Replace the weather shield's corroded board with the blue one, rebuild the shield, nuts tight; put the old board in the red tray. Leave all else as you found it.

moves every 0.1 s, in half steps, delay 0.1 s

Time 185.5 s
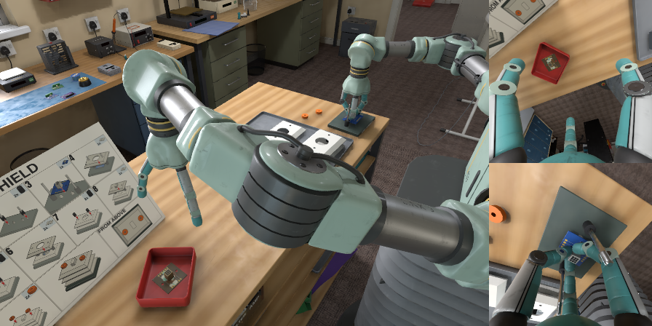C538 R593651510500600499573500432007t500495645i513505646m486507646e663594499 L466606366500600500554500584142t500582647i571459647m429459647e510557312

R501488498
R503490497
hold
hold
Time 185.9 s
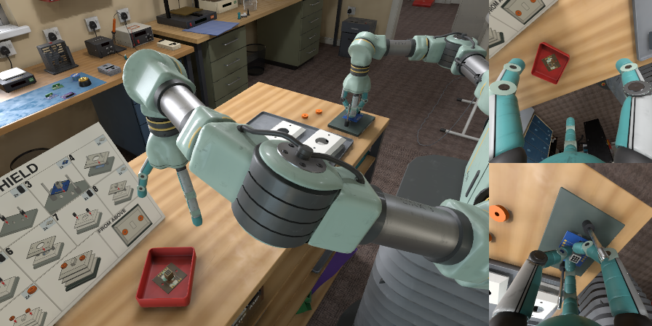C538 R593649510499600499573500432007t500495645i513505646m487507645e663593499 L466606366500600500554500584142t500582647i571459647m429459647e511557312

hold
R500500497501500498500
R501504498503498497500
R498506499
R497504500
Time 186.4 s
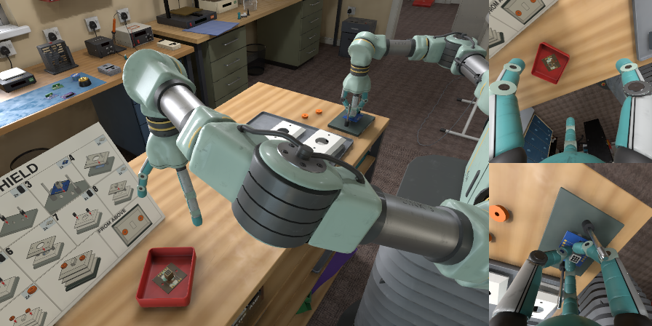C538 R593650510500600500574500432007t500495645i513505646m487507645e663593499 L466606366500600500554500584142t500582647i571459647m429459647e511557312

R497502497
R500500494
R504498493
Rt499505497i490498496
